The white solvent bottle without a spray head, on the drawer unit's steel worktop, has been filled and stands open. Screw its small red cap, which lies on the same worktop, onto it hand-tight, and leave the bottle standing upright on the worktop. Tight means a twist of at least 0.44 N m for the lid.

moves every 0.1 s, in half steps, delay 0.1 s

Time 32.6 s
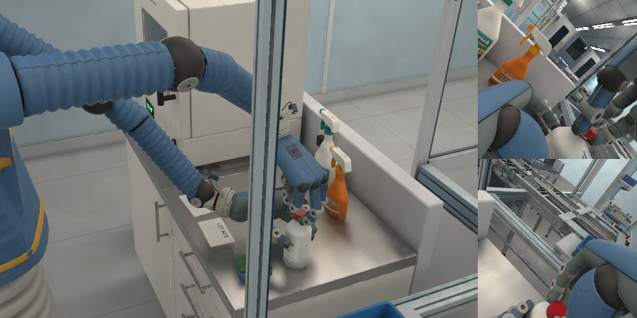C531 R550741587500600499565500424020t519549697i542593698m511597700r482569590e471615536 L549761589557521421419500441063t526473698i537384700m507384699r479385693e408674626

R495494497500530500500
R493494496500530500500t517528492i497490497
R491494495500520500500
R491496495501510498500
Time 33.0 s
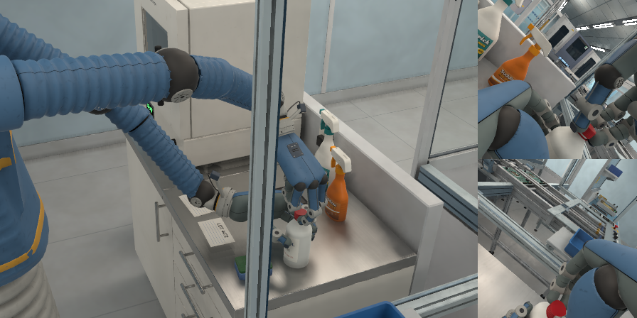C531 R550741588499600499553499415020t519549697i542593699m511597700r482569590e467623540 L549761589557521421419500441063t526473698i537384700m507384699r479385694e408674626

Rt519528491m498482491
R492494494
hold
R493494492502502501500t511516497i498494498m500490496 Lt501483498i500510498m500506498r500503499
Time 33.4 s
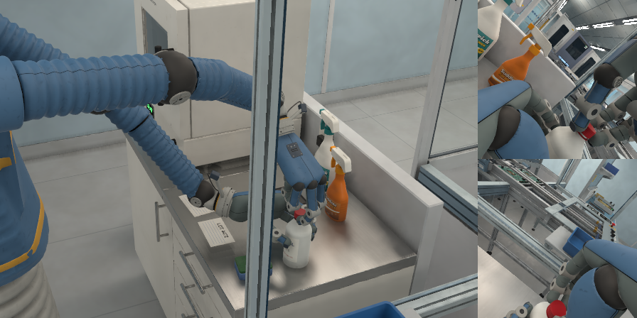C531 R550741588500600499553499415020t520549697i542594699m510596699r482569590e467623540 L549761589557521420419499442063t526472698i537384700m507384700r479385694e408674626

R494492495502498501500t501501500i500499500m501499500 Lt500499500i500501500m500501500r500501500
R494486495t500498500i500501500m501502500 Lt500501500i500499500m500499500r500499500
R492474494501502498500t500498500i500503500m500503500 Lt500502500i500498500m500497500r500497500
R492464494503504495500t501497500i500504500m500503500 Lt500503500i500496500m500496500r500496500
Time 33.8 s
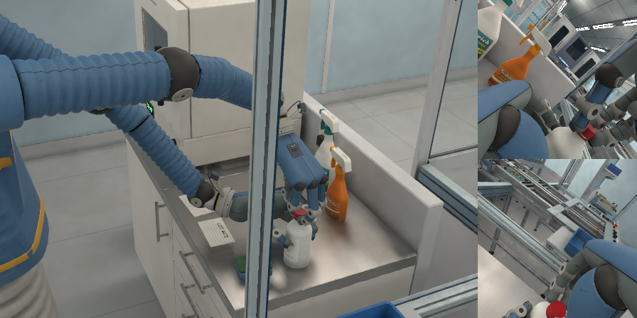C531 R550740588500600500554500416026t519546697i542596699m511599700r482569590e469620538 L550761589558521421419500441068t526475698i537382700m507382700r479383694e408674626

R492458494505500491500t502494500i500509500m500509500r500499503 Lt500506500i500491500m500491500r500490500
R489458492506494489500t505486500i499519500m500516500r500498508 Lt501514500i500484500m500484500r500482500
R487462491506490488500t505485501i499520501m500518500r500496510 Lt501519500i500479500m500479500r500480500
R483458489507488486500t504491501r500497510 Lt500512500i500484500m500484500r500483500
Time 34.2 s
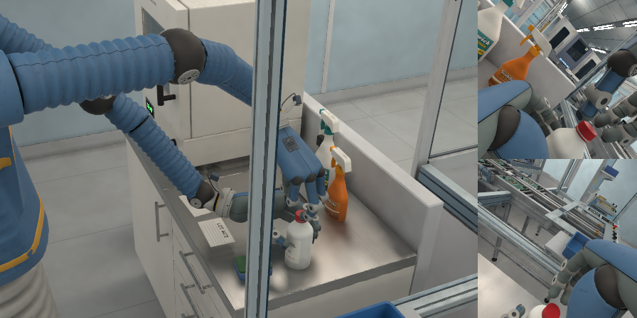C531 R549733587508600503556499417055t524533697i542614700m511615700r482566598e473606534 L550761589558520421420500440099t526489698i537365700m507365700r479365694e408674626

R479452484508486484500i500505500r500499508e507422479 L487490502t500505500
R470448480509482482500t502500500e501412480 L482488509
R464450474510482481500t501500500 L471480525
R458456471510482481500r500500501 L460474542
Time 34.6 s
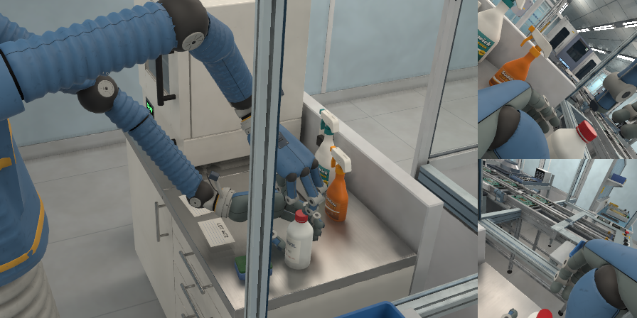C531 R546725584520597512565496424064t526530698i542619700m511620700r482565606e473586530 L548760591559521422420500440112t526494698i537356700m507357700r479356694e409672630

R458464473509486482500 L446466564
R461472475506488485500 L435460581500502500500e485448605
R473482483502494492500 L431456588
R485490490499498497500 L435460581
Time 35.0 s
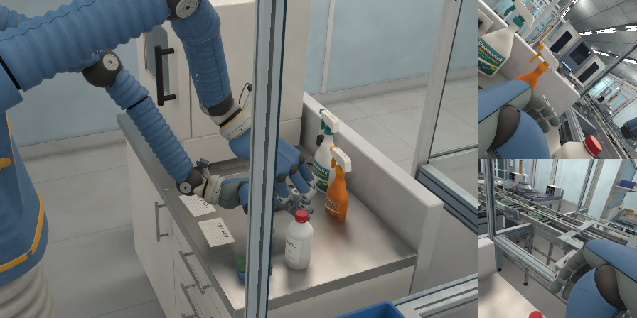C531 R540720580529594520571493430064t526530698i542619700m511620700r482565606e470574528 L539754604561522424422500438112t526494698i537356700m507357700r479356694e407660652

R495496497 L454470553
L476484524
hold
hold
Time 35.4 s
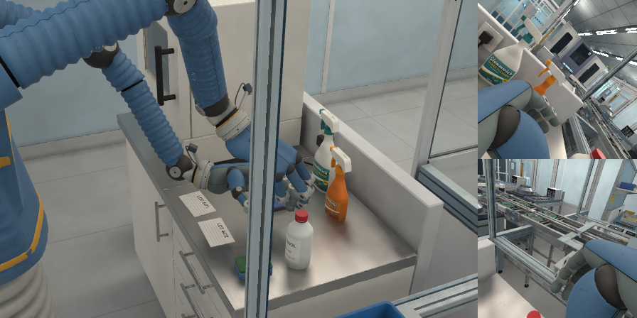C531 R539719581529594519571493430064t526530698i542619700m511620700r482565606e470574528 L533751611559521422421500439112t526494698i537356700m507357700r479356694e405655659

R498496495
hold
hold
hold
